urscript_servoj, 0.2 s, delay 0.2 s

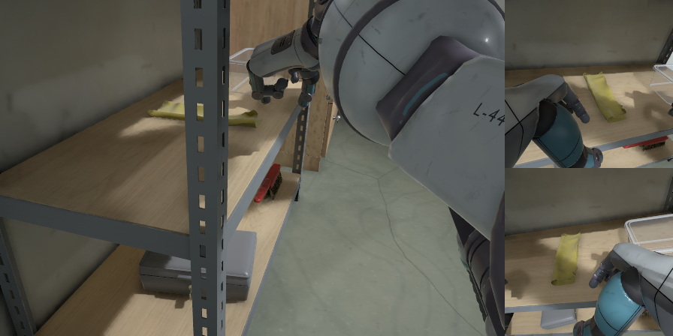R joints -10 59 10 119 65 -27 39, 458 -378 551, 2 63 -78, 96 -24 -17, 42, tips 21 15 153, 21 101 155, 9 55 93. L joints 51 27 -68 120 -4 -62 91, 483 -164 554, -3 -58 -82, -100 -1 4, 31, tips 21 -23 153, 22 -93 155, 9 -55 93. Torso joints 297. Camera 359 517 757, 22 -86 -45, -96 -27 4
servoj([-0.1707, 1.0221, 0.1690, 2.0699, 1.1401, -0.4768, 0.6873]) # right
rq_move(164) # right
set_thumb([0.021, 0.015, 0.153]) # right
set_index([0.021, 0.101, 0.155]) # right
set_middle([0.009, 0.055, 0.093]) # right
servoj([0.8927, 0.4663, -1.1840, 2.1002, -0.0624, -1.0747, 1.5910]) # left
rq_move(189) # left
set_thumb([0.021, -0.023, 0.153]) # left
set_index([0.022, -0.093, 0.155]) # left
set_middle([0.009, -0.055, 0.093]) # left
set_torso([0.297])

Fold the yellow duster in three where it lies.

servoj([-0.2568, 1.0619, 0.2336, 2.0776, 1.2394, -0.4649, 0.6514]) # right
set_thumb([0.021, 0.014, 0.154]) # right
servoj([0.8736, 0.5069, -1.1865, 2.1709, -0.0180, -1.1053, 1.5922]) # left
rq_move(171) # left
set_thumb([0.021, -0.017, 0.153]) # left
set_index([0.021, -0.099, 0.155]) # left
